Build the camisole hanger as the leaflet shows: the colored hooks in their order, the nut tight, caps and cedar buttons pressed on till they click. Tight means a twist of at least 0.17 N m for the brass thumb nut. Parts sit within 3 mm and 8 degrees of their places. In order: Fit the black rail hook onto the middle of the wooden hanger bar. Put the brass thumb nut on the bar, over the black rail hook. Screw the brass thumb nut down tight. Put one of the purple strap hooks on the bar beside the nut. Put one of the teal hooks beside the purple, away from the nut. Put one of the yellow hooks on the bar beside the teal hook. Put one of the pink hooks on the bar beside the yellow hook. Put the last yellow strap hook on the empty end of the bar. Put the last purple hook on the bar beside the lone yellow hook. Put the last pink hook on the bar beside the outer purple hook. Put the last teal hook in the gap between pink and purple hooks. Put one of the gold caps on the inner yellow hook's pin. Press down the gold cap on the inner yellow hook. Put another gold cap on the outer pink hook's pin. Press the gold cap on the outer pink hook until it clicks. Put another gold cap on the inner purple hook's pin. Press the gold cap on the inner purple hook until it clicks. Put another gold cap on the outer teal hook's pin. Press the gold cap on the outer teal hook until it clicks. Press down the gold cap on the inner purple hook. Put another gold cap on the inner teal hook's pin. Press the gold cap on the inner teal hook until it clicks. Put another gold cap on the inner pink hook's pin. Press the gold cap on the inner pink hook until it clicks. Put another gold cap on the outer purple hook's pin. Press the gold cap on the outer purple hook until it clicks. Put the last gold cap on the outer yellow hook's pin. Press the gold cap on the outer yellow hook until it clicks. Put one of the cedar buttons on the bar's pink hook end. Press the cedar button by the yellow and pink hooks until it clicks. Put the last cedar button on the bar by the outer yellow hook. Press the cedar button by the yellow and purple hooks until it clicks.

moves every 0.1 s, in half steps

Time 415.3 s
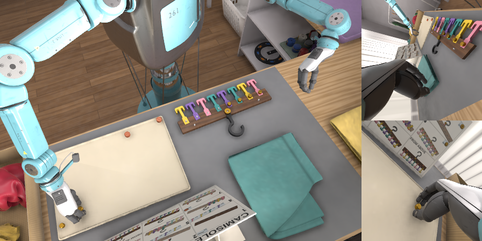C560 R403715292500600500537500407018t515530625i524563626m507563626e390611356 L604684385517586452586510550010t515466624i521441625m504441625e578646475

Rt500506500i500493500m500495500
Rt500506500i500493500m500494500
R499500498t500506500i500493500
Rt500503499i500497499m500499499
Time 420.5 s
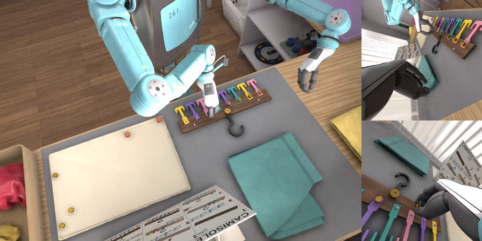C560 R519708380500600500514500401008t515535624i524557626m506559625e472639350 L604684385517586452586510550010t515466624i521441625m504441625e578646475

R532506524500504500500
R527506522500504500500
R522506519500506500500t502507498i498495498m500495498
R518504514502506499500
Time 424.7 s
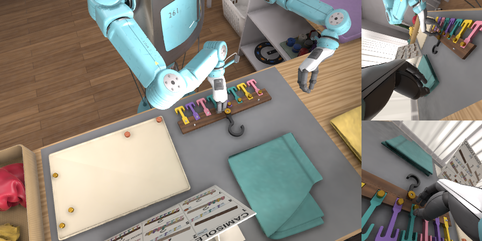C560 R528711387500600500507500400017t515531625i524563626m507563626e482644358 L604684385517586452586510550010t515466624i521441625m504441625e578646475

hold
R500500500
hold
Rt500507499i500493499m500494499
hold
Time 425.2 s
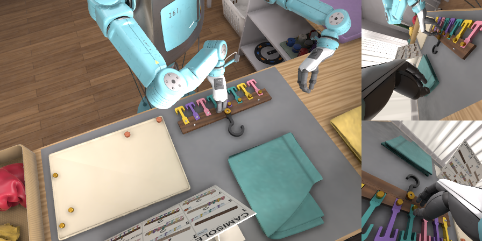C560 R528710387500600500507500400016t515531625i524562626m507563626e482643358 L604684385517586452586510550010t515466624i521441625m504441625e578646475

Ri500494500m500494500
Rt500504500i500495500m500495500
Ri500495500m500495500
Rt500503500i500495500m500495500
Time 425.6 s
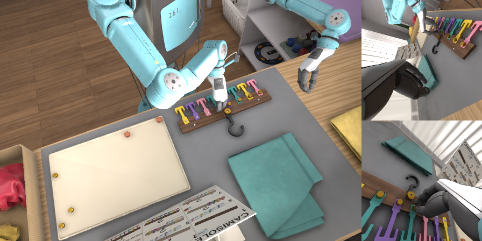C560 R527710387500600500507500400000t515539624i524553626m507554625e482643358 L604684385517586452586510550010t515466624i521441625m504441625e578646475

R500502500t500504500
R500506500t500503499i500498499m500498499
R500510500t501510497i499495498m499495498
R500512500t502516494i498492497m499492496
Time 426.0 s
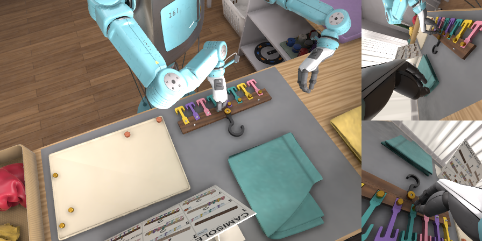C560 R528711386500600500507500400000t515542624i524550625m506550625e482643358 L604684385517586452586510550010t515466624i521441625m504441625e578646475

R500514500t502518493i497491497m499492496
R500516500t501513496i498494498m500495498
R498520499t501507498i499497499m500498500
R498526499t501506498m500499500
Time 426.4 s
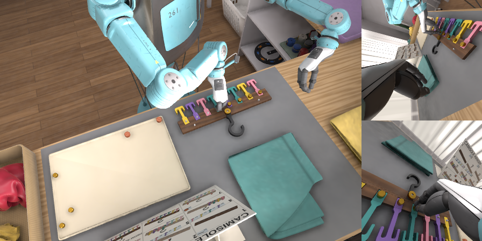C560 R528712387500600500507500400000t515542624i524549625m506548624e482644358 L604684386517586452586510550010t515466624i521441625m504441625e578646475

R498528499
hold
Rt501509497m500499500
Rt501510497i499496498
hold
R498520499t502512496m500497500
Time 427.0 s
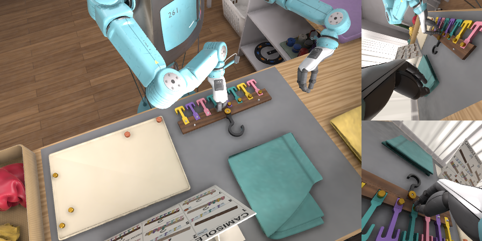C560 R528712387501600500507500400000t515541624i524549625m506548623e482644358 L604684386517586452586510550010t515466624i521441625m504441625e578646475

R498512499
R498504499t502514495i498494498m499496499
R498496499
R498494499t501512495i498496498m499498498
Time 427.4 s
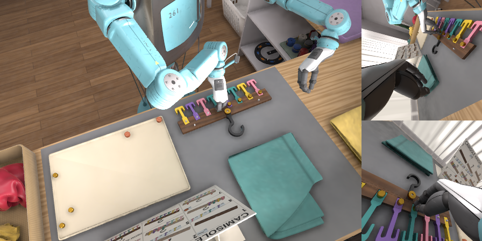C560 R528711387500600500507500400000t515543624i524549625m506548624e482644358 L604684385517586452586510550010t515466624i521441625m504441625e578646475

Rt500502498i500503500m500504500
R500498500t500491500i500510500m501512501
Rt500487501i501513501m501513501
Ri500511500
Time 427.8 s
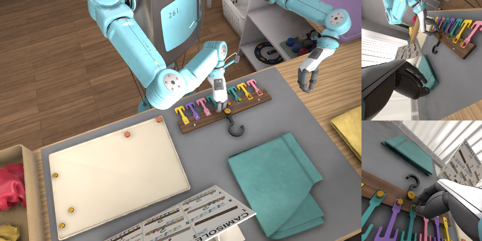C560 R527711386500600500507500400006t515537624i524558625m506559625e482644358 L604684385517586452586510550010t515466624i521441625m504441625e578646475

Ri500506500
hold
hold
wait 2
R500506500
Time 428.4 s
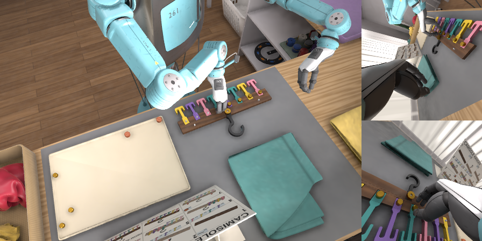C560 R527711386500600500507500400018t515530624i524563625m506563625e482643358 L604684385517586452586510550010t515466624i521441625m504441625e578646475

R500512500
R501514502
R501514502
hold
